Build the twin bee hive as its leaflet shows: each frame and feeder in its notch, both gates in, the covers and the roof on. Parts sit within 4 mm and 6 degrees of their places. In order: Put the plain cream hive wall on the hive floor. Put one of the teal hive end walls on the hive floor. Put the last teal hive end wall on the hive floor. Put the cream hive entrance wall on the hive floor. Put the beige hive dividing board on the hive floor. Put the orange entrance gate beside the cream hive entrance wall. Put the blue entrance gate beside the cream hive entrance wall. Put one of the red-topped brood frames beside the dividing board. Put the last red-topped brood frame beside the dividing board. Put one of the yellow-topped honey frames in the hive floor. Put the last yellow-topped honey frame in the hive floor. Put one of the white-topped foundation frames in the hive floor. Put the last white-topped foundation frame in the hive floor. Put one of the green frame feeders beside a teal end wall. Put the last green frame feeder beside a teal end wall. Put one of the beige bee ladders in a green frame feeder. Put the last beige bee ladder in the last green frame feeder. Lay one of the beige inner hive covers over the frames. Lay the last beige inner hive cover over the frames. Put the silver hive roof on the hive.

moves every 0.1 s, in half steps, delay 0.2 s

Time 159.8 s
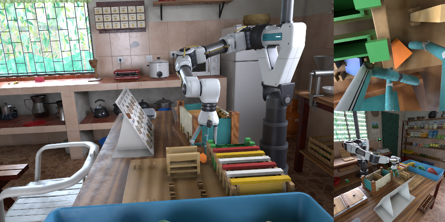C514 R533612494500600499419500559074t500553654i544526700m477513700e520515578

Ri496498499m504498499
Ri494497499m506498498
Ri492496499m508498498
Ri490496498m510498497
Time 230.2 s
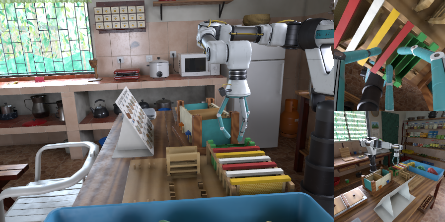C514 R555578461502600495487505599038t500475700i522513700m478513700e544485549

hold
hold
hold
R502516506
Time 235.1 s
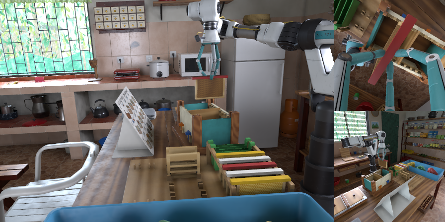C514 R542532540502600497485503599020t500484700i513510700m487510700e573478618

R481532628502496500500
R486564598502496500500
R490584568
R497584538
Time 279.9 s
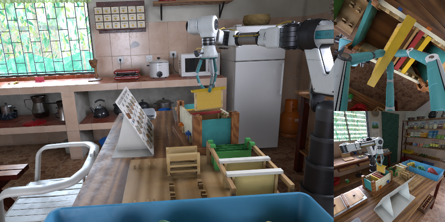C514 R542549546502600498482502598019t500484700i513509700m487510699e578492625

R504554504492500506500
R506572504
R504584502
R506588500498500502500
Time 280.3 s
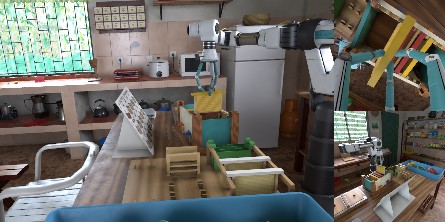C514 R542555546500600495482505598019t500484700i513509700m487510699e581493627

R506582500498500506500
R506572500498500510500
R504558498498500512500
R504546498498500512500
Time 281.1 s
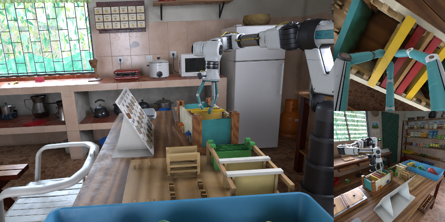C514 R542576546493600493482506598019t500484700i513509700m488510699e585496630

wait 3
R502498498
R502502500
R502506500
R506506500
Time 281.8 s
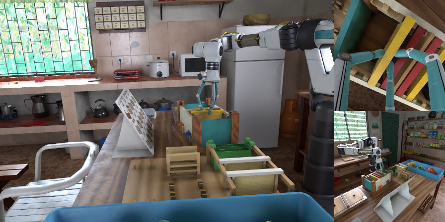C514 R542577546493599493481506598019t500484700i513509700m488510699e585496630

R508504500
R508502500500500498500
R506502498500500496500
R504504498500500494500
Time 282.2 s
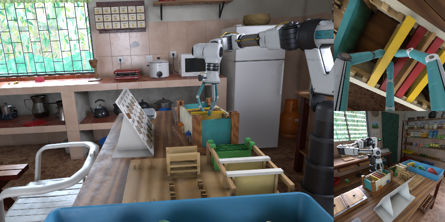C514 R542578546493599493481506598019t500484700i513509700m488509699e585497630

R502506498502500492500
R500506498502500492500
R500506498502500492500
R500506498
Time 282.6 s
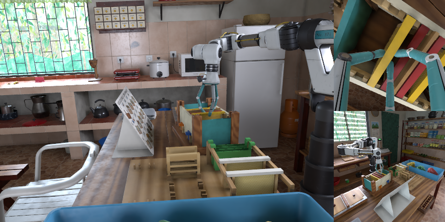C514 R542579546496600493482506598019t500484700i513509700m488509699e585497629

hold
hold
hold
R502498500500500500500t500502499i500499500m499499501
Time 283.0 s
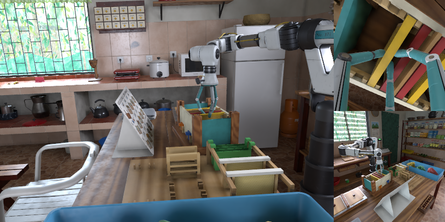C514 R542581546499600494482506598019t500484700i513509700m488509699e583498628

R500496502t500501500
R500492502t500501500i501500500m499500500
R502486502t500500499i501500500
R502470502t500500499i502501500m499502499
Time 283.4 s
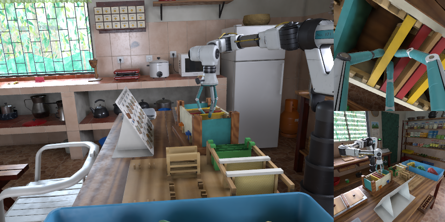C514 R542581546499600494482506598021t500482701i513510700m487509699e583498628

R502454502t500499500i503502500m498502500
R502458500t500498500i503502500m497502500
Rt500497500i502501500m498501500
Rt500499499m499499500
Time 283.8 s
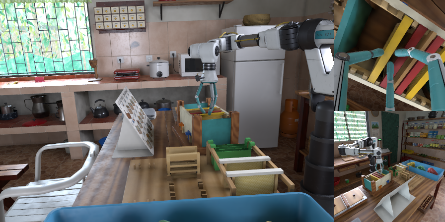C514 R542576547499600494482506598026t500480701i516511700m485511699e583497629

Ri500499499m499499500
Ri500499500m499499501
Rt500501500
R504494496t500497500i504501500m497501500e502494502
R504478490t500495500i505502500m495502500e498490500
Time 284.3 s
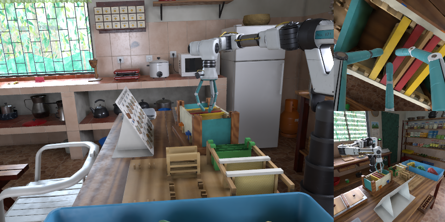C514 R542574547499600494482506598028t500479700i517511700m483511699e584496629

R507462476
R509464440500502500500
R514478404502504498500
R517494374
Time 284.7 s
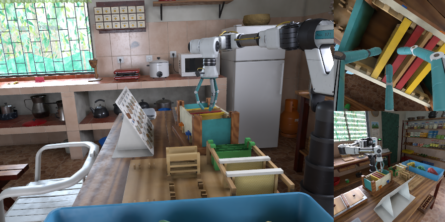C514 R542571545499600494482506598038t500474700i522513700m478512699e583495628

R519504360502506498500
R523506356e406512390
R525506357500506500500
R525506355500506500500
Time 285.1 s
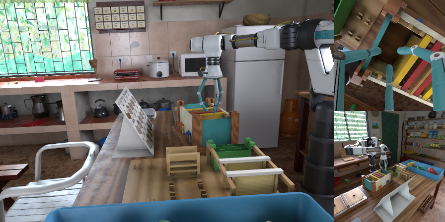C514 R544570527500600495484505599038t500474700i522513700m478513699e570497616

R525508355502506500500
R525508351502506500500
R523508348
R523508348500506498500e453512359
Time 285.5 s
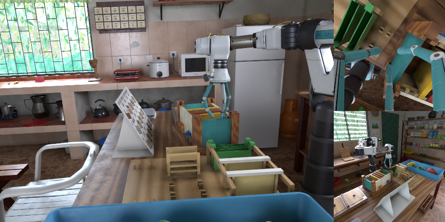C514 R547572504501600496488504599038t500474700i522513700m478513699e556499596

R523510350e463510357
R523514350500506498500
R523516348
R523514348500506500500
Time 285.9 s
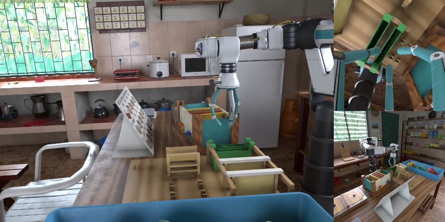C514 R551574481502600497490504599038t500474700i522513700m478513699e547501572

R523512350
R521512356500506500500
R519516370
R514526402
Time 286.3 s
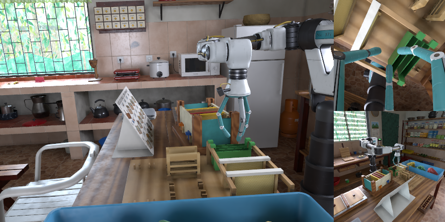C514 R554576457502600497493503600038t500474700i522513700m478513699e545503548

R511532438
R507528470
hold
hold
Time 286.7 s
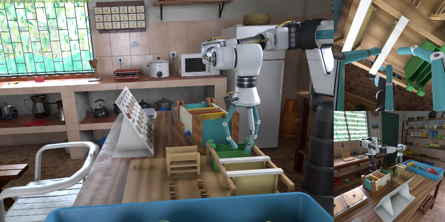C514 R556580442503600498495502600038t500474700i522513700m478513699e547505531

hold
hold
R504514502500502500500
R504530504
R504544504
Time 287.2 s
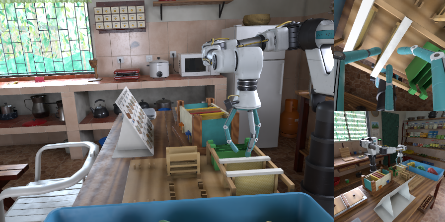C514 R556582441502600497495503600038t500474700i522513700m478513699e547506530

R502544502
R502532500500500502500
hold
hold
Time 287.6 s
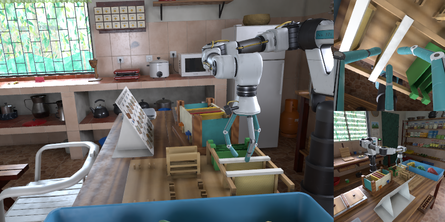C514 R556588442503600497496503600038t500474700i522513700m478513699e548509530

hold
hold
Rt500513500i491495500m509495500
hold
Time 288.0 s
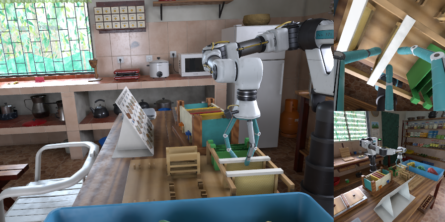C514 R556590442502600497495503600038t500474700i522513700m478513699e548510530

hold
Rt500508498i495496499m505496499
Rt500512497i495493498m506494498
Rt500515496i494491498m507491498
Rt500517495i493489497m507489497
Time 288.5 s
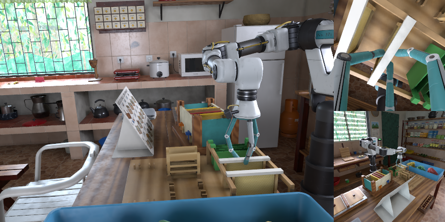C514 R556590442502600497495503600021t500484700i514510700m486510700e548510530

Rt500519494i493487496m507487497
Rt500521493i493485495m507485496
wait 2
R502476500
R502452500
R500424500
R500408500
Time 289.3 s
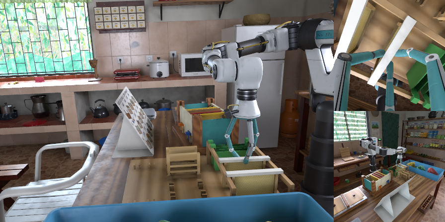C514 R556589442502600497496503600020t500484700i513509700m486509700e548510530

R502396502
R502384506
R499376528
R495374552
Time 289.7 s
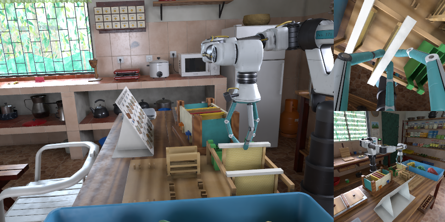C514 R555575442502600497496503600020t500484700i513509700m486509700e547504531

R490388584502498500500
R488408612502496498500
R485432632
R485450644502496498500
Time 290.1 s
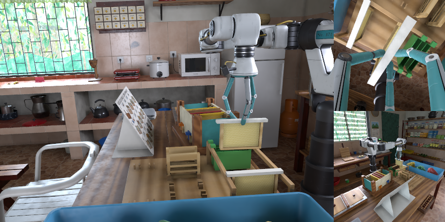C514 R554556451501600497495503600020t500484700i513509700m487509700e545494537

R485462648500496500500
R485468650502496500500
R483470650502496500500
R483470652502496500500
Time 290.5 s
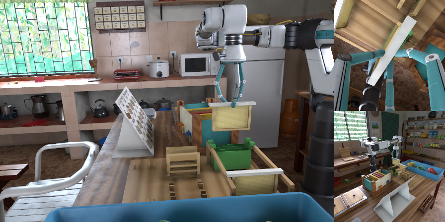C514 R551548473502600497493503600019t500484700i513509700m487509700e544491558

R483470652502496500500e547490653
R483468654502496500500
R485468650502496498500
R485470648502494498500
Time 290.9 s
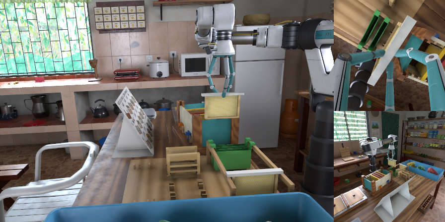C514 R548545494502600497491503600019t500484700i513509700m487509700e549490581

R485472648
R483472648502496500500
R483472650502496500500
R483470650502496500500
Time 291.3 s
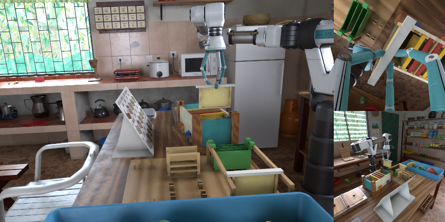C514 R545540521502600497488503599019t500484700i513509700m487509700e559489603

R483468648502496500500
R483468646502496500500
R483470646502496500500
R483476648502496500500
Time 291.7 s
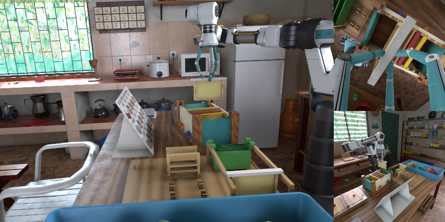C514 R541535545502600497486503599019t500484700i513509700m487509700e573489620

R483496648502496500500
R483522640502496500500
R488558612
R490584580
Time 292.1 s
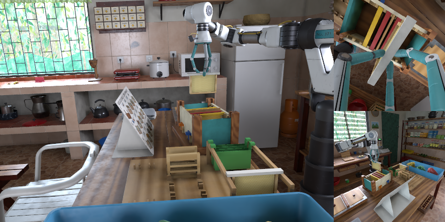C514 R538533568503600497484503599019t500484700i513509700m487509700e588489632

R497586546e549508527
R500570522e534508517
R502542508e520506510
Re512504506
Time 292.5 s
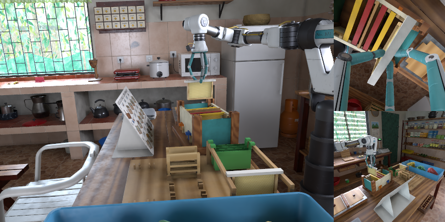C514 R536545581503600498483502598019t500484700i513509700m487509700e600490638

hold
R502500498
hold
hold
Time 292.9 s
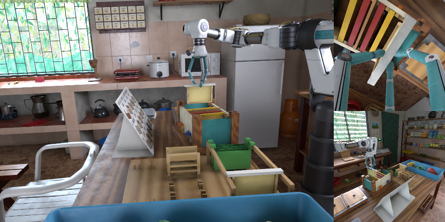C514 R536549582503600498483502598019t500484700i513509700m487509700e602491639

hold
R498518498498498498500
R492544496496496498500
R492574496
R494592496
R500598496498500502500
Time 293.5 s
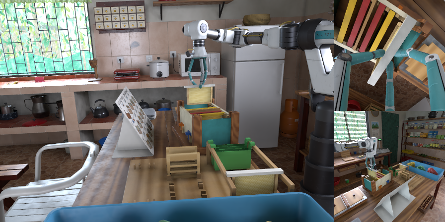C514 R535552582503600498482503598019t500484700i513509700m487509700e601491639

R504594496498500506500
R506582498498500512500
R508566498498500514500
R506540498
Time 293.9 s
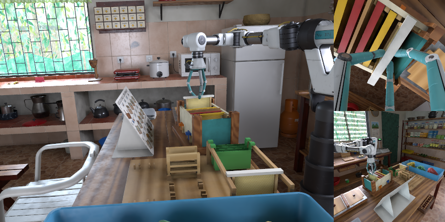C514 R534567581504600496481504598019t500484700i513509700m487509700e601492639

R506520498
hold
hold
hold
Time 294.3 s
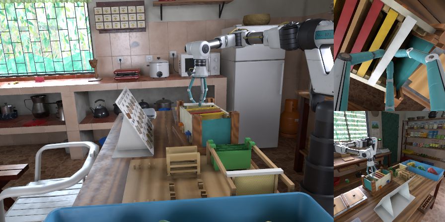C514 R534576581498600496481504598019t500484700i513509700m487509700e604492640

hold
R502498498
R502502500
R504506502
R504508502
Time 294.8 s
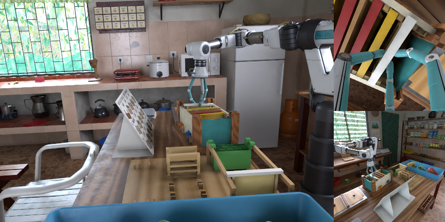C514 R534576581498600495481504598019t500484700i513509700m487509700e604492641

R506506502
R508504502
R508504502500500498500
R506506500502500496500
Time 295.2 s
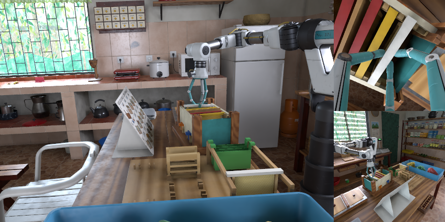C514 R534577581498600495481504598019t500484700i513509700m487509700e605492641

R502508498502500492500
R502508498502500492500
R500508498502500492500
R500508496502500492500
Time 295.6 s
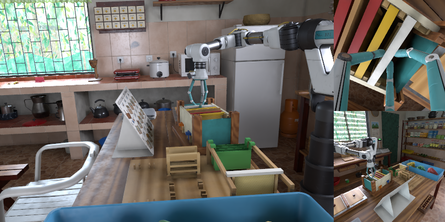C514 R535579582500600496481504598019t500484700i513509700m487509700e604492640

R500506498
R500504498
hold
hold
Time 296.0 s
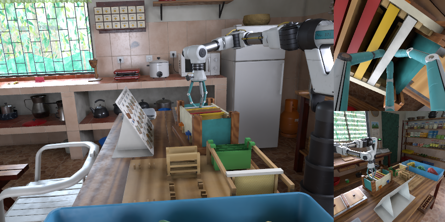C514 R535580582504600497481504598019t500484700i513509700m487509700e601493639

R502496500t500502499i500499500m500499499
R502494502t500501500m500499500
R502490502t500500499i501500500m499500500
R502484500t500500499i501500500m499500500
R502468498t500500499i502501500m498501500
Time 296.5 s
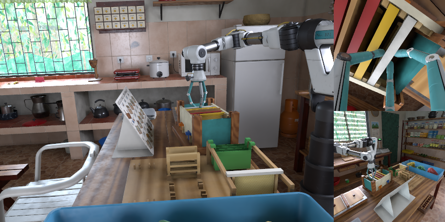C514 R535580582505600497481504598021t500482701i513510700m486510700e600493639

R504456498t500499500i502501500m498501500
R504460498t500496500i504502500m496502500
R504472498t500497500i503500500m497500500
Rt500500499m499499499
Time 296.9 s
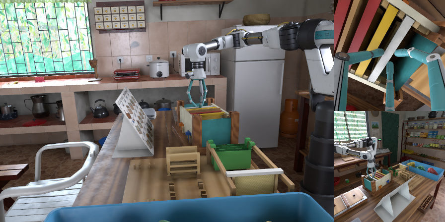C514 R534577582504600497481504598025t500481700i515511700m484511700e601492639

R502494498
Ri499499500
hold
hold
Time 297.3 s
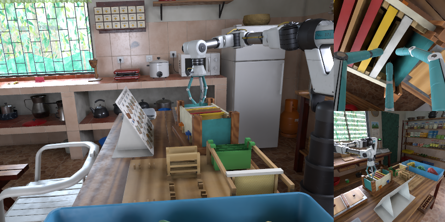C514 R535574582504600497481504598029t500479699i518511700m483510700e601492639

hold
hold
hold
hold
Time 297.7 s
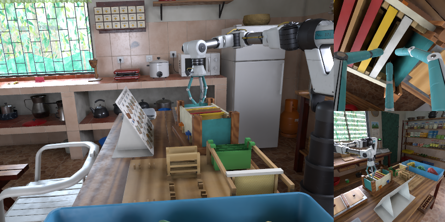C514 R535574582504600497481504598028t500479699i517510700m483510699e601492639

hold
hold
hold
hold
